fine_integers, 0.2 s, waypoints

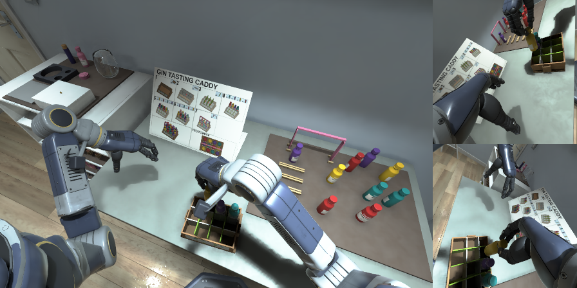R 364 60 195, 2 3 -100, 69 72 4, 15, tips 14 32 124, 23 62 125, 6 62 125, -10 42 56, -22 42 51. L 427 300 183, 0 0 -100, -50 87 0, 96, tips 15 12 123, 21 -106 124, 4 -106 125, -13 -107 122, -28 -104 102. Base. Camera 109 10 711, 63 8 -78, 12 -99 0
36416,6045,19467,11619,29062,564,1534,1450,3196,12423,2341,6240,12525,624,6220,12498,-982,4246,5574,-2179,4188,5062,42719,29989,18307,8098,-30337,-1,9600,1502,1200,12308,2111,-10567,12423,401,-10621,12529,-1255,-10690,12155,-2815,-10437,10222,0,0,0

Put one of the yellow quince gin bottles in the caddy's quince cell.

36529,6021,18118,11629,29050,605,78,1589,4378,12057,2274,5706,12345,558,5730,12281,-993,4266,5560,-2102,4109,5128,42739,29997,18292,8101,-30340,-8,9600,1501,1199,12308,2112,-10567,12423,401,-10621,12529,-1257,-10690,12155,-2817,-10437,10222,-5,9,1
